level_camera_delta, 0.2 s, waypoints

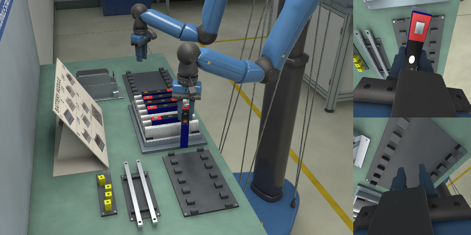R -168 777 1790, 0 100 0, 53 0 85, 28. L 30 721 1167, -4 100 -6, 100 3 -3, 26. Base. Camera 895, 0 53 85, 100 0 0

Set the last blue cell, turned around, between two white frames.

R501500501500500500500 L489486542497535504489 B500500500
